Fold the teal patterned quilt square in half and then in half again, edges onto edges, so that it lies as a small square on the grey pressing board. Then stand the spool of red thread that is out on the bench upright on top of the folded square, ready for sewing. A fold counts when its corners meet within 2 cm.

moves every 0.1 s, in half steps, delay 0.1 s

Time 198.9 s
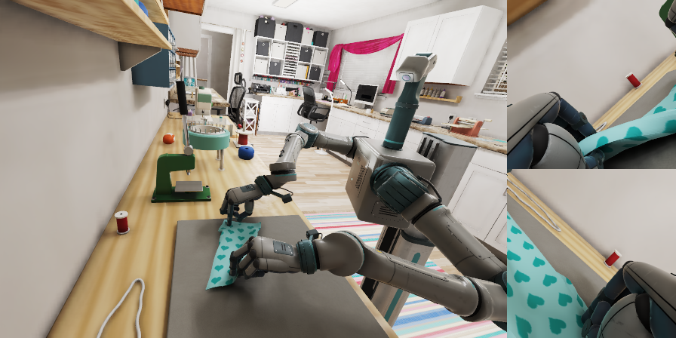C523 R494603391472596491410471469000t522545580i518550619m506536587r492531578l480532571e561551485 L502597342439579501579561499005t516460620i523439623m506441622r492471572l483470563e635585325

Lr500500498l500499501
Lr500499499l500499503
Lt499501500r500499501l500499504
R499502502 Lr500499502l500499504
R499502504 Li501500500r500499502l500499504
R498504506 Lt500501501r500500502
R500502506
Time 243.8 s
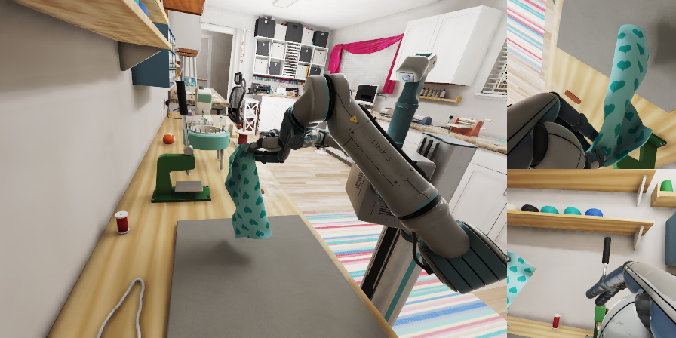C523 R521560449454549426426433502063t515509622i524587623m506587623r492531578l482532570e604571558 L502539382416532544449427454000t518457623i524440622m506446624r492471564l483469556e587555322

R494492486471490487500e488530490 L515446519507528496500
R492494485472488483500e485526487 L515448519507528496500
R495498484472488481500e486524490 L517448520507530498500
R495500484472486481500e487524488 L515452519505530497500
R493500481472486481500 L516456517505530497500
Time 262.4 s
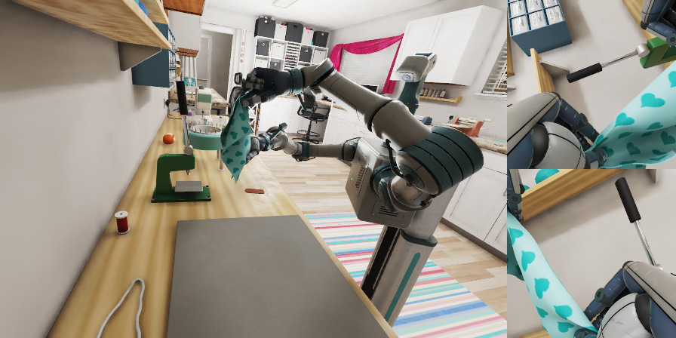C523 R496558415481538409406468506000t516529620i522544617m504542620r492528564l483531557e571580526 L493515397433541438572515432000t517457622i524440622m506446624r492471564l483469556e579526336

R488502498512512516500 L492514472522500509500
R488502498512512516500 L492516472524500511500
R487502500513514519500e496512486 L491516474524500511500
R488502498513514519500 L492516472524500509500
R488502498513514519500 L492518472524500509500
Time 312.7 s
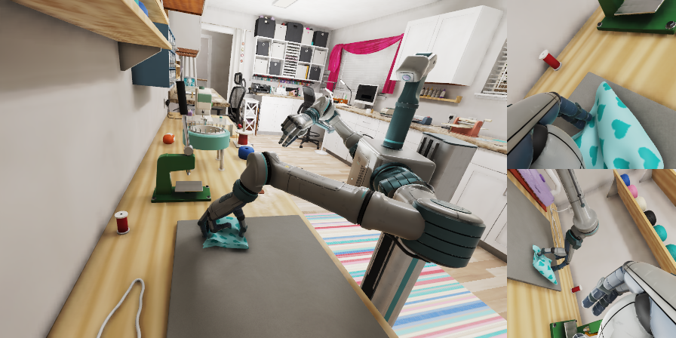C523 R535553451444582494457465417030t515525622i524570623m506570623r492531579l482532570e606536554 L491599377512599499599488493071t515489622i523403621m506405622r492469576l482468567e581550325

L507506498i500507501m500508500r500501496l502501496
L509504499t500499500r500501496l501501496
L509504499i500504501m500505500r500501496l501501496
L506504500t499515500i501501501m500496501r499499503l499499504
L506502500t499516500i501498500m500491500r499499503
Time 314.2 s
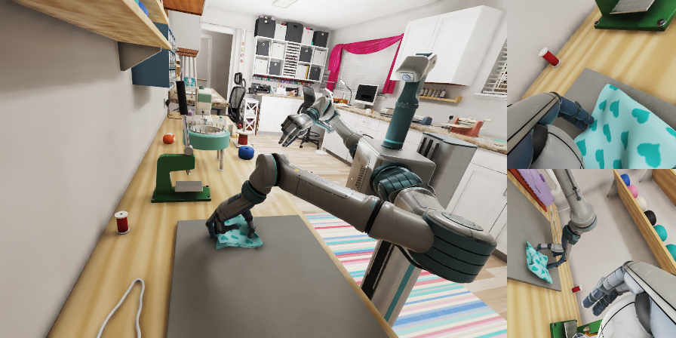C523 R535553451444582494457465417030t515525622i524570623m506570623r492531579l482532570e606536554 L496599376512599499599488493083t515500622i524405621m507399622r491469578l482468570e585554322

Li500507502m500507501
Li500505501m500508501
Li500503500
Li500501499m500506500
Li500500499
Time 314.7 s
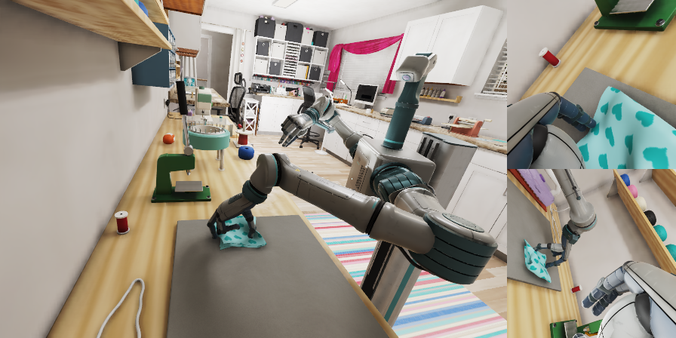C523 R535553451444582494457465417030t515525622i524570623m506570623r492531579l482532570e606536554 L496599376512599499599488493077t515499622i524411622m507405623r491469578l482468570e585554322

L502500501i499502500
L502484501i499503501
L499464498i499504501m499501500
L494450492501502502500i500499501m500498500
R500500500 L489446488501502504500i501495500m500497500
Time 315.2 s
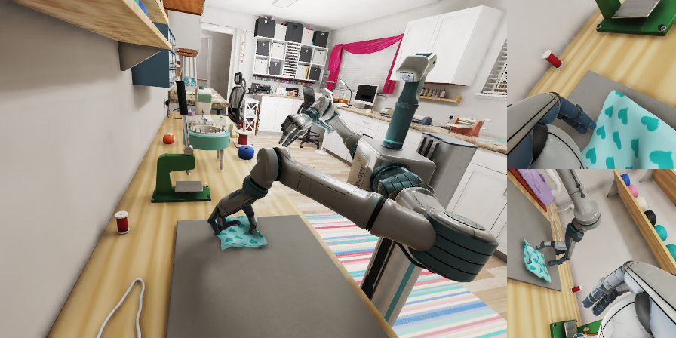C523 R535553451444582494457465417030t515525622i524570623m506570623r492531579l482532570e606536554 L496593376511599499599488493074t515499622i523414623m506408623r491469578l482468570e585553323

L486450479501500509500i501492499m500497500
L482454476502500513500
L482464476502500513500
L485472481501502511500
L491484489
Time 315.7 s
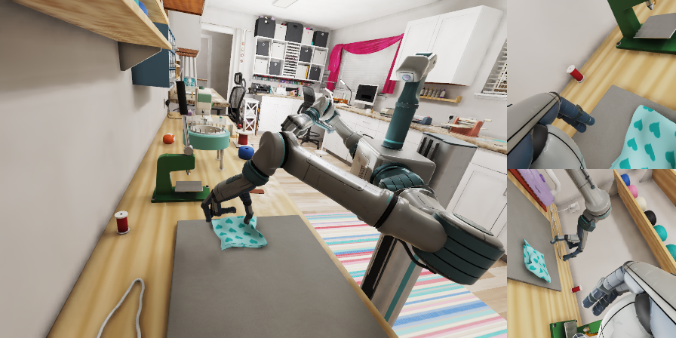C523 R535553451444582494457465417030t515525622i524570623m506570623r492531579l482532570e606536554 L491582370503600500600497492079t515499622i524406622m506405623r491469578l482468570e586554322

hold
L500500500
hold
L502500501500502500500t500494500i500506501m500506500
L506502506500512500500t500488500i500512501m500512500
L513504512500524500500m500512500
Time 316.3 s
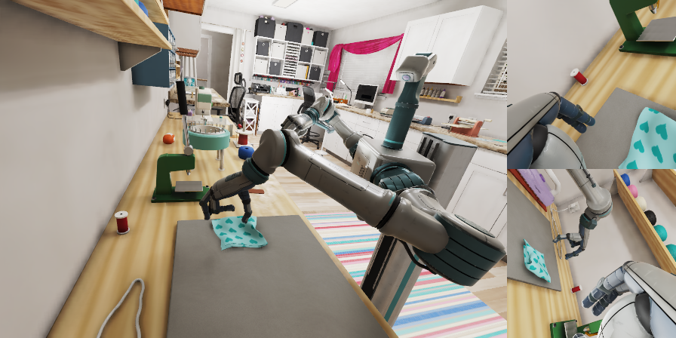C523 R535553451444582494457465417030t515525622i524570623m506570623r492531579l482532570e606536554 L491581370501600500599499488069t515494622i524411623m506411623r491469578l482468570e587555322

L516504517500532500500t500491500i500513500m500512500
L518504518502536501500t500494500i500512500m500512500
L518506518502536501500t500495500i500505500m500505500
L518506518500536500500t500495500i500504500m500505500
L518504518500536500500t500493500i500502500
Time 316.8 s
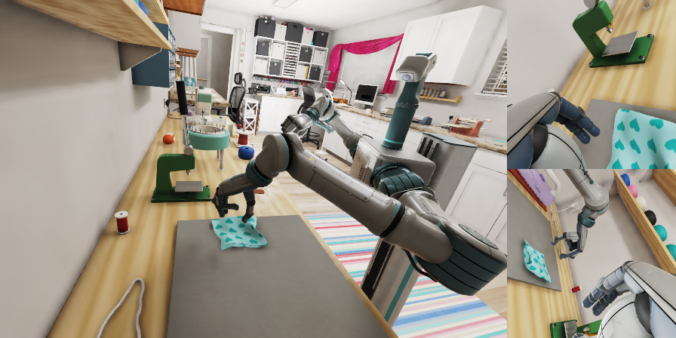C523 R535553451444582494457465417030t515525622i524570623m506570623r492531579l482532570e606536554 L495582374501600500592499460044t515484622i524425623m506425623r491469578l482468570e589558321

L518504518502536501500t500501500i500503500m500503500
L518506516502536501500t501496499i500506500m500506499r500501497l501500498
L518506516500536500500t500499500i500501500m500501500r500500499l500500501
L518504518501536498500t500492498i500502499m500503499r500500499l501500500
L518504518501536498500t500498500i500497500m500497500r500500501l500499502
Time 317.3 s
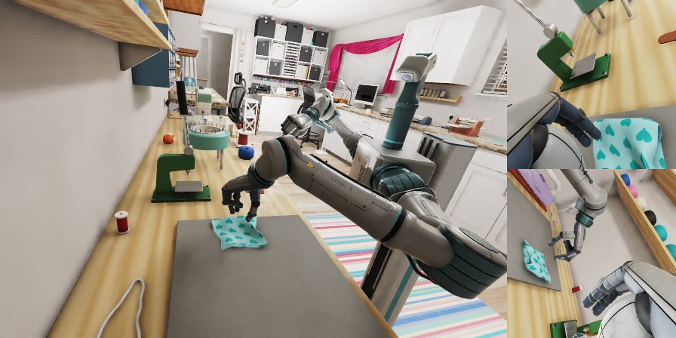C523 R535553451444582494457465417030t515525622i524570623m506570623r492531579l482532570e606536554 L501584380500600500571500429034t515478622i524430623m506429623r491469578l482468569e589559321

L518506518502536501500m500498500
L518508518502536501500
L521512521500534500500l500500501
L522520523500532500500
L520536523501528498500
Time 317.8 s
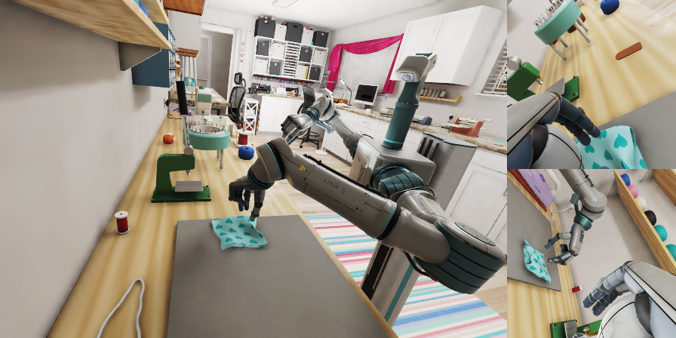C523 R535553451444582494457465417030t515525622i524570623m506570623r492531579l482532570e606536554 L505586384499600500547500412035t515477622i524427623m506428623r491469579l482468570e588557321

L516548517501522498500
L507550511500512500500
L503544503
L502524501
L502508501
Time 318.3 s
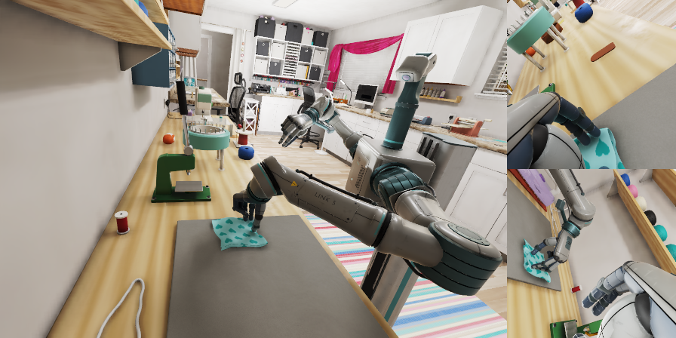C523 R535553451444582494457465417030t515525622i524570623m506570623r492531579l482532570e606536554 L508597388500600500535500406035t515477622i524427623m506428623r491469579l482468570e587558321

hold
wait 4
L500506500
L500508500
L500508500
L500508500
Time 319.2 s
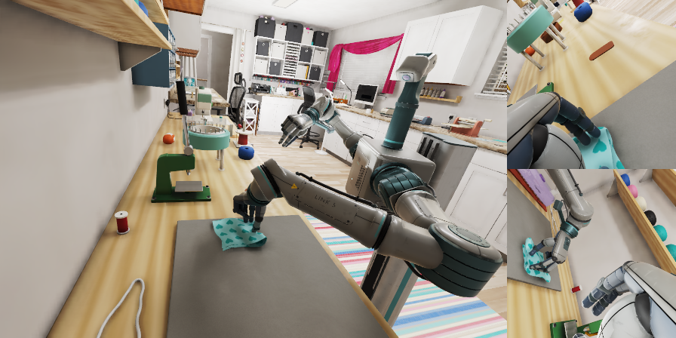C523 R535553451444582494457465417030t515525622i524570623m506570623r492531579l482532570e606536554 L508599388500600500535500406034t515477622i524428623m506428623r491469579l482468570e588559321

L500510500
L500510500
L500508500i500499500
L500510500
hold
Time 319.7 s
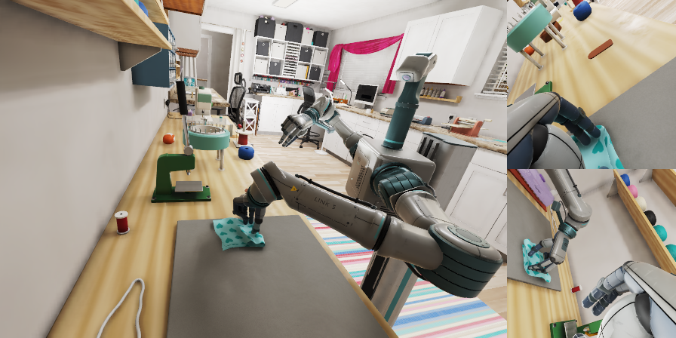C523 R535553451444582494457465417030t515525622i524570623m506570623r492531579l482532570e606536554 L508600388500600500535500406034t515477622i524428623m506428622r491469579l482468570e588559321

Lt500501501
Lm500499501
Li500498500
L500506500t501508500i500491500m500492500
L500488500t501510500i500488500m501489500
L499466498t501512500i500488500m501489500
L492446493502498501500t500507500i500492500
L487440488502494501500t500501500i500499500m499500500
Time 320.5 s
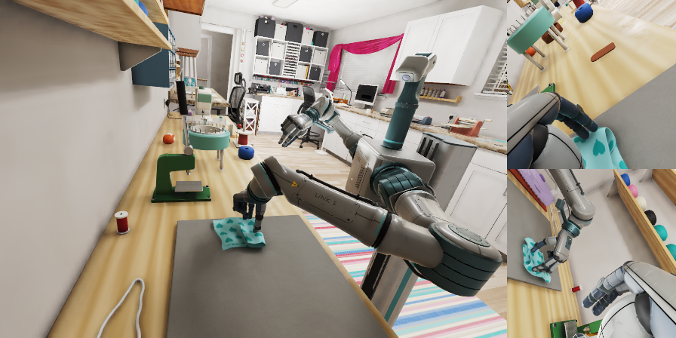C523 R535553451444582494457465417030t515525622i524570623m506570623r492531579l482532570e606536554 L508594387500600500535500406057t515488622i524416623m507417623r491469579l482468570e587558321

L479450481502482501500t500492499i500506500m499506499r500500498l501500499
L474464475502472501500t501486498i500510500m499509499r500501496l501501496
L471474472502468501500t500499500i500502500m500501500r500500499l500500501
L467476471502468501500t500496500i500502500m500502500r500500498l501500500
L467478471501468502500t499506501i500498500m500497501r500499501l500499502
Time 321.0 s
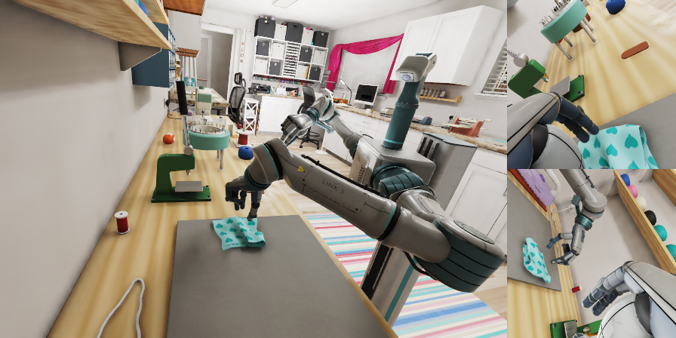C523 R535553451444582494457465417030t515525622i524570623m506570623r492531579l482532570e606536554 L502584381499600502554502416043t516480621i524422623m506422622r491469577l482468569e588557321

L467480471501468502500i500499500r500500501l500499502
L468480469501468502500
L469480470501470502500l500500501
L475484478502476501500t500501500
L482488484502480501500
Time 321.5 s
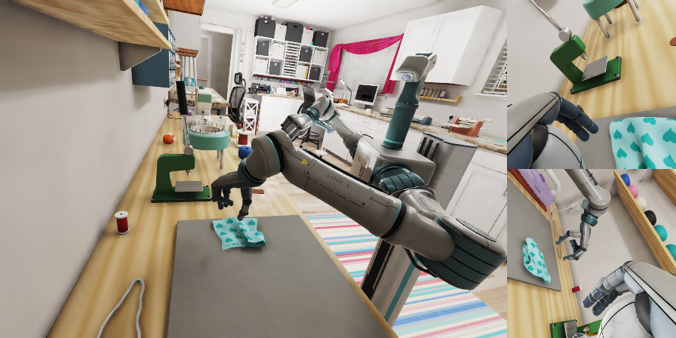C523 R535553451444582494457465417030t515525622i524570623m506570623r492531579l482532570e606536554 L492578373497600504577505436049t515484622i524420623m506420623r491469579l482468570e587555321

L490494491
hold
hold
hold
L508502502499488502500t500488500i500512500m500512500
L516506503499476502500
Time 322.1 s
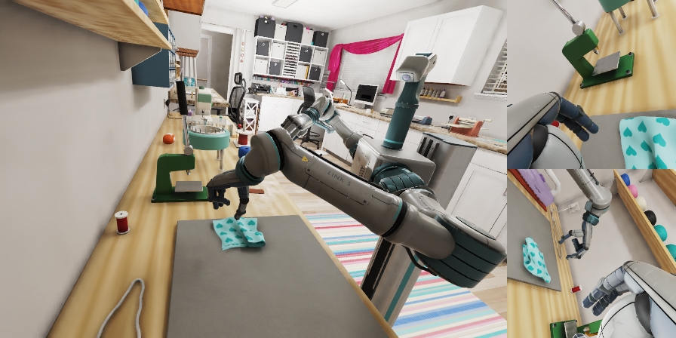C523 R535553451444582494457465417030t515525622i524570623m506570623r492531579l482532570e606536554 L491578372496600504580505440049t515484622i524421623m506421623r491469579l482468570e588556321

L520508502499470502500i500512500m500513500
L522510503499468504500t500491500i500506500
L522510505499468504500t500492500i500505500m500506500
L522510505499468502500t500497500i500505500m500504500
L522508505499466502500t500497500
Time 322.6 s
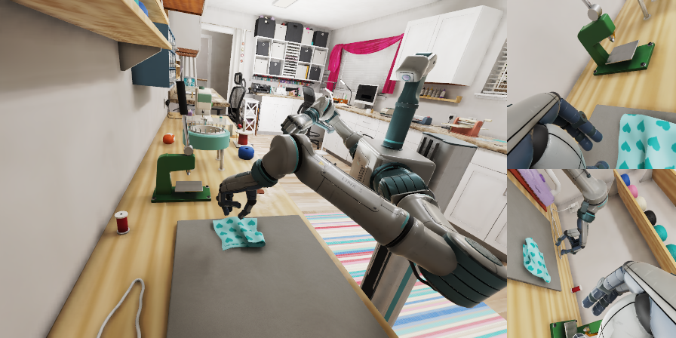C523 R535553451444582494457465417030t515525622i524570623m506570623r492531579l482532570e606536554 L496580373493600502592507463019t515469622i524435623m506436623r491469579l482468570e592564320

L524508505499466504500t500497499i500503500m500503499r500500499
L524508505501466504500t500498500i500501500m500501500
L522510503501466502500t501496499i500503500m500503499r500500498
L520512502499468502500t500500501i501500500m500499500r500500499
L518514503499468504500i500499500
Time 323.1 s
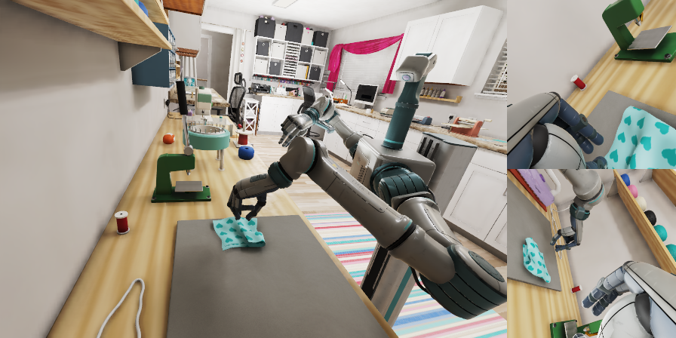C523 R535553451444582494457465417030t515525622i524570623m506570623r492531579l482532570e606536554 L503582374489599500599511496010t515465621i524440622m506440623r491469578l482468570e595569319

L520520504499472502500t500501500i500499500
L520528504499480502500
L516538503500488500500e511510499
L512548502e515514500
L508548502e515518500
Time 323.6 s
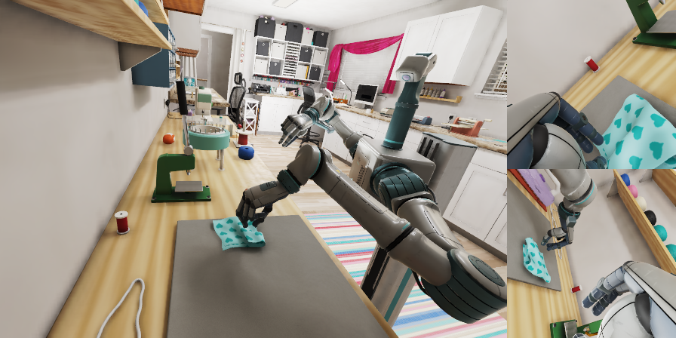C523 R535553451444582494457465417030t515525622i524570623m506570623r492531579l482532570e606536554 L507590374488599497598512515012t515465622i524439622m506439623r491469578l482468570e597572319

L504542501e515518498
L502532501
L502524501t500499500i500497501
L502514501t500495498i499500500m500503499r500501499l501500499
Lt501490497i499502499m500505498r500501496l501501497
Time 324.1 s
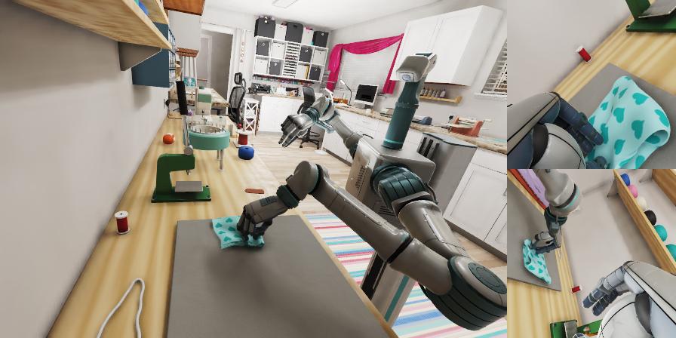C523 R535553451444582494457465417030t515525622i524570623m506570623r492531579l482532570e606536554 L508599375488599498598512515012t515465622i524439622m506439623r491469578l482468570e599575319

Lt501489497i499505499m500506498l502501496
Lt501493498m500503499r500501496l502501496
Lr500501496l502500496
Lt500501500r500501496l501501496
L500496500t499502501i500499500m500499501
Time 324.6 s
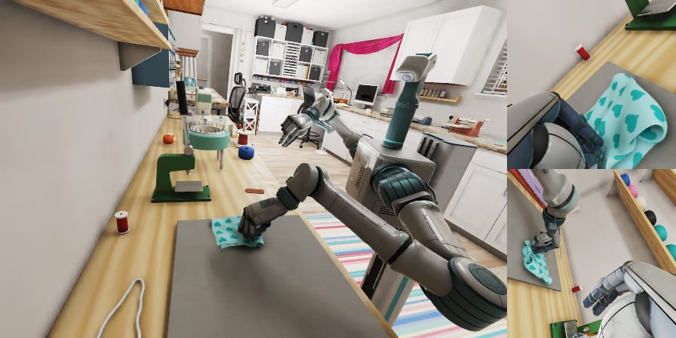C523 R535553451444582494457465417030t515525622i524570623m506570623r492531579l482532570e606536554 L509599375488599497598512515000t516455618i523442622m506444621r492470573l483469564e600575319

L500482500t499510503i501493501m500493502r500500499l501500501
L498470499t499523504i501481502m501480503r500499503l500499504
L489468497t499531502i501477501m500474501r499498505l499499505
L476472495t500526501i500480500m500479500r499499503
L466484494499500502500r500499503
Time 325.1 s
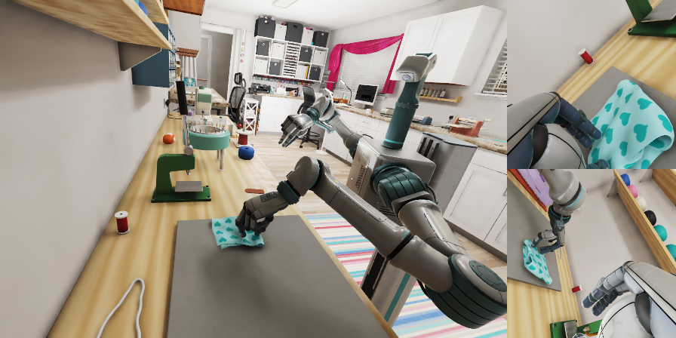C523 R535553451444582494457465417030t515525622i524570623m506570623r492531579l482532570e606536554 L508594374488599498598512515034t515475622i524426624m506427624r492470575l483469565e598573319

L462494493r500500502l500499502
L461498490l500499502
L461498490501500502500m500499500l500499503
L461500492
L461500492
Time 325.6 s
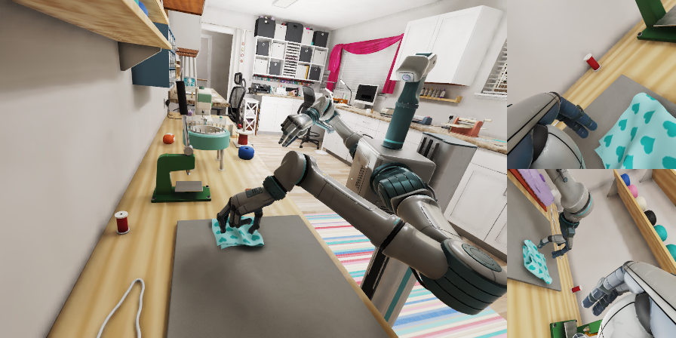C523 R535553451444582494457465417030t515525622i524570623m506570623r492531579l482532570e606536554 L498592372487599498598513515060t515490622i523415623m506415623r491469578l482468569e593566319

L461498492499500502500
L461498492
L463500491501500502500
L463502491
L463508491499500502500
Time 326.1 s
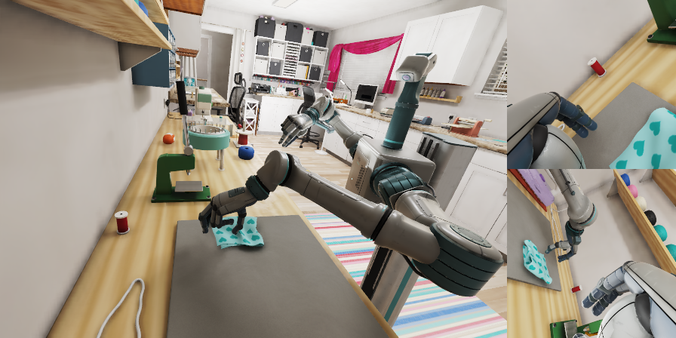C523 R535553451444582494457465417030t515525622i524570623m506570623r492531579l482532570e606536554 L486591370486599498598514515060t515490622i523415623m506415623r491469579l482468570e586557322

L463514491
L467518492
L471518493
L483512495
hold
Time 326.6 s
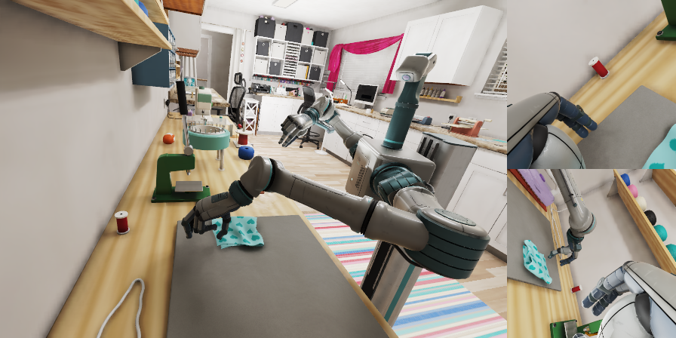C523 R535553451444582494457465417030t515525622i524570623m506570623r492531579l482532570e606536554 L477595368485599498598515515060t515490622i523415623m506415623r491469579l482468570e582553324

hold
hold
hold
L498506499
L496514499
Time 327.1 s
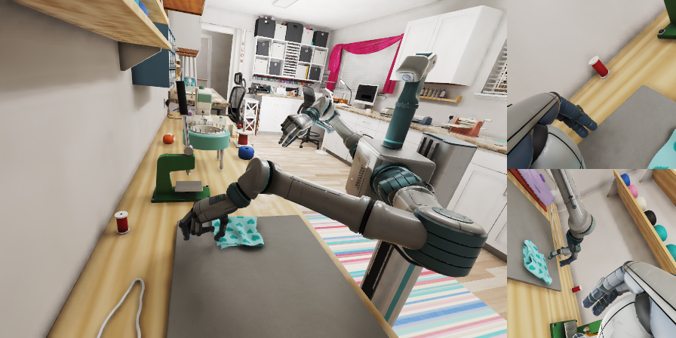C523 R535553451444582494457465417030t515525622i524570623m506570623r492531579l482532570e606536554 L477596368485599498598515515060t515490622i523415623m506415623r491469579l482468570e582553324

L496514499
L498512499
L500508500
L502506501
L504502501
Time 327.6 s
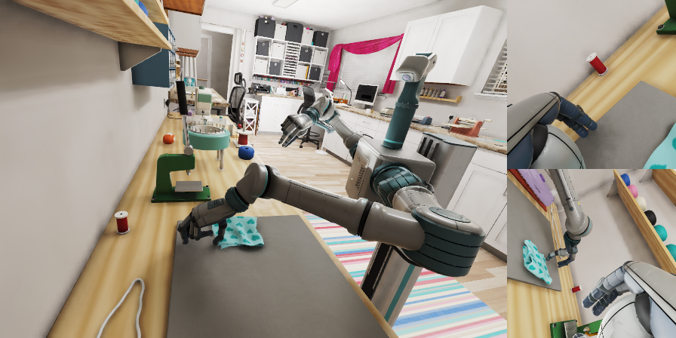C523 R535553451444582494457465417030t515525622i524570623m506570623r492531579l482532570e606536554 L476599368485599498598515515060t515490622i523415623m506415623r491469579l482468570e582553324

L504502501
L506500502
L506498502
L506498502
L506498502
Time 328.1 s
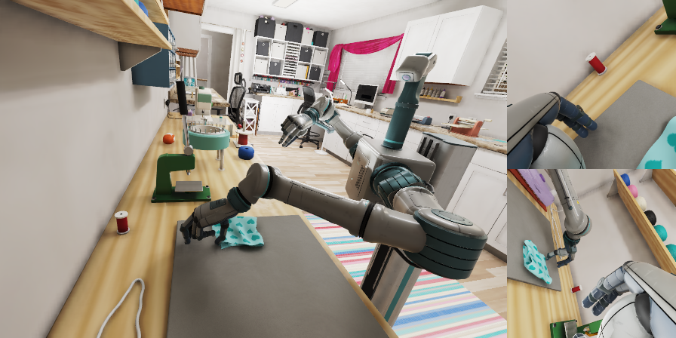C523 R535553451444582494457465417030t515525622i524570623m506570623r492531579l482532570e606536554 L478599368485599498598515515060t515490622i523415623m506415623r491469579l482468570e583554323

L506498502
L506496502
L506496502
L504498501
L504500501
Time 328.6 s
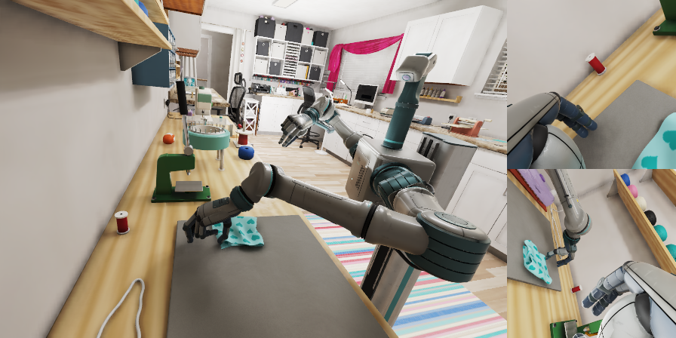C523 R535553451444582494457465417030t515525622i524570623m506570623r492531579l482532570e606536554 L479598368485599498598515515060t515490622i523415623m506415623r491469579l482468570e583554323

L504500501
hold
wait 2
L502500501
L502498501502498501500
L502494501
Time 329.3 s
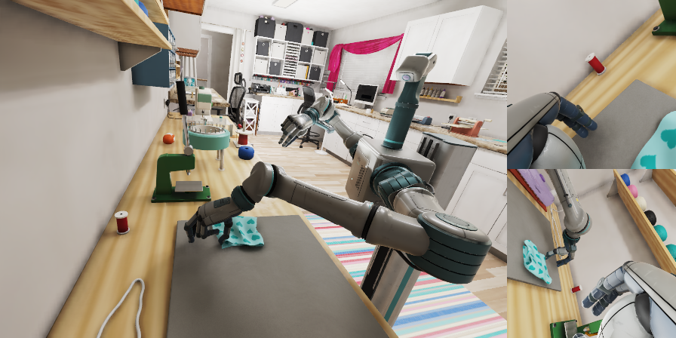C523 R535553451444582494457465417030t515525622i524570623m506570623r492531579l482532570e606536554 L480598369485599498598515515060t515490622i523415623m506415623r491469579l482468570e584555323

L500492500500500500500
L500490500
L498488499
L494488498
L492488498
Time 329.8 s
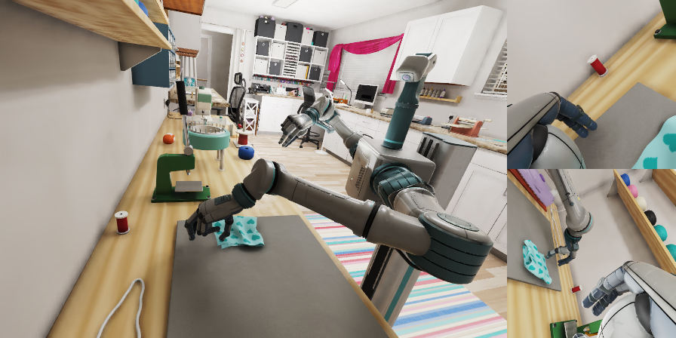C523 R535553451444582494457465417030t515525622i524570623m506570623r492531579l482532570e606536554 L480595369485599498598515515060t515490622i523415623m506415623r491469579l482468570e584554323

L490488497
L489490497
L490496497
L496500499
hold
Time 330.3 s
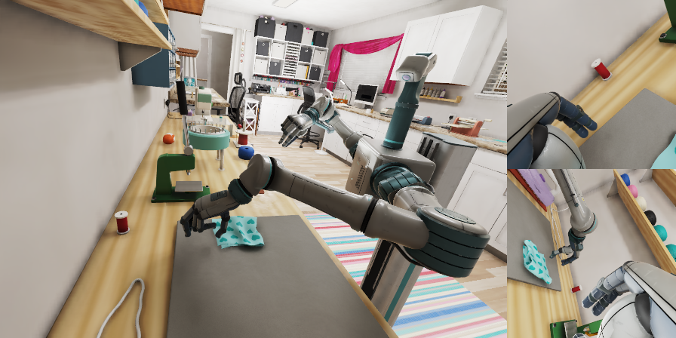C523 R535553451444582494457465417030t515525622i524570623m506570623r492531579l482532570e606536554 L477593368485599498598515515060t515490622i523415623m506415623r491469579l482468570e582552324

hold
L511500491501512502500
L520502481501526502500
L525502472501534502500
L528502471501536504500
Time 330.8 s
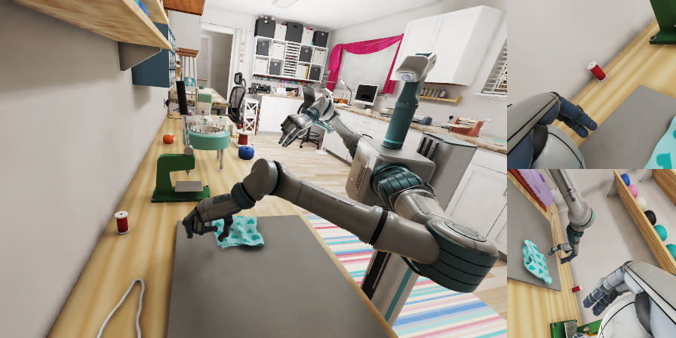C523 R535553451444582494457465417030t515525622i524570623m506570623r492531579l482532570e606536554 L481593364483599501599517500060t515490622i523415623m506415623r491469579l482468570e589561320

L527500473503536505500
L527500473503536505500
L528502471501538504500
L528502471501538504500
L528502471501538504500
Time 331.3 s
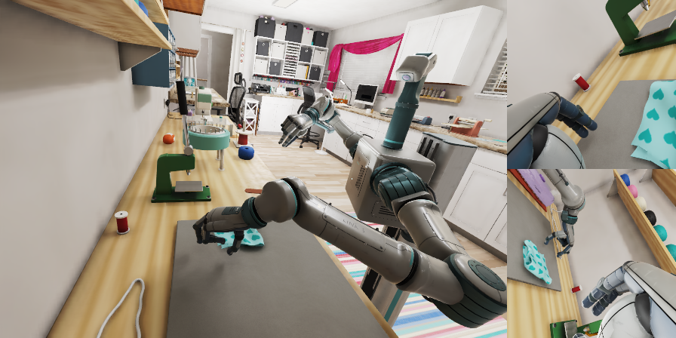C523 R535553451444582494457465417030t515525622i524570623m506570623r492531579l482532570e606536554 L488594357480598508592522467060t515490622i523415623m506415623r491469579l482468570e600576319

L525500472501536504500
L522500475501532504500
L518500481501526502500
L512500489502514501500
hold
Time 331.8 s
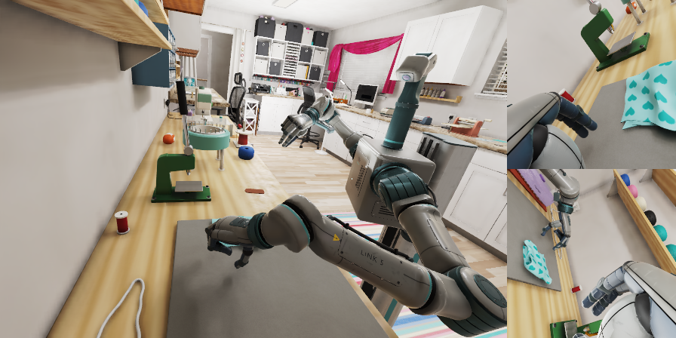C523 R535553451444582494457465417030t515525622i524570623m506570623r492531579l482532570e606536554 L494594351479597514580525446060t515490622i523415623m506415623r491469579l482468570e603581320

L500500500500500500500
hold
L500500500500498500500
L503500505499488496500
L507500512498474493500
L511502518499468491500
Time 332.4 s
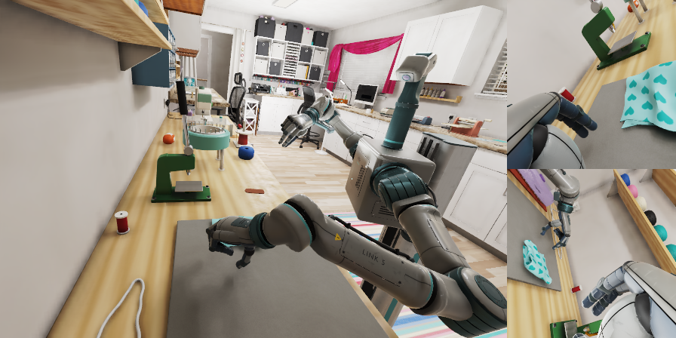C523 R535553451444582494457465417030t515525622i524570623m506570623r492531579l482532570e606536554 L494594352480597513584523451060t515490622i523415623m506415623r491469579l482468570e603581320

L511500518499466491500
L509500517497464491500
L509500519496464493500
L511500520498464493500
L511498518499464491500
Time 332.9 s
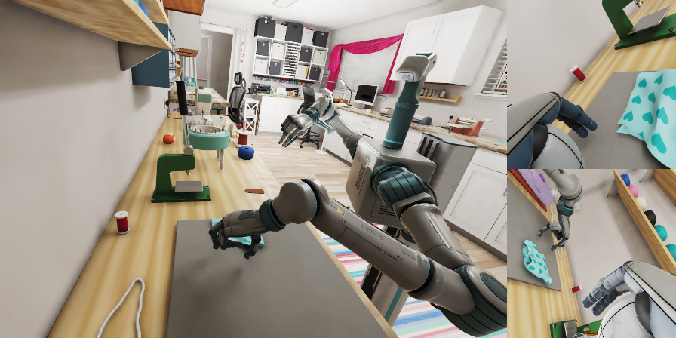C523 R535553451444582494457465417030t515525622i524570623m506570623r492531579l482532570e606536554 L497594357485599505597515483060t515490622i523415623m506415623r491469579l482468570e605578319

L509500517499464491500
L509498517499464491500
L509500517499464491500
L509500519499464491500
L509502517499464491500
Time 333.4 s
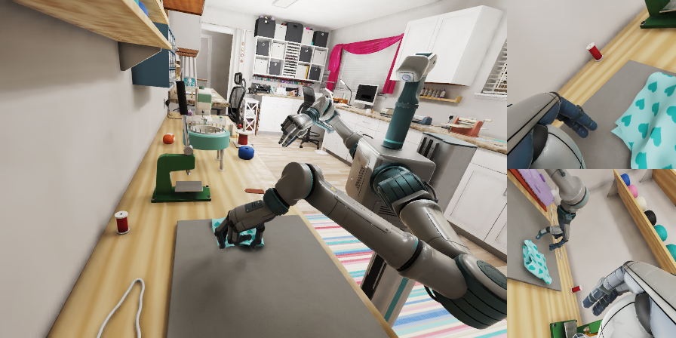C523 R535553451444582494457465417030t515525622i524570623m506570623r492531579l482532570e606536554 L500594361492600501599508513060t515490622i523415623m506415623r491469579l482468570e601573318

L509502519499468491500
L511506524497478495500
L514510529
L511508520
L504504507
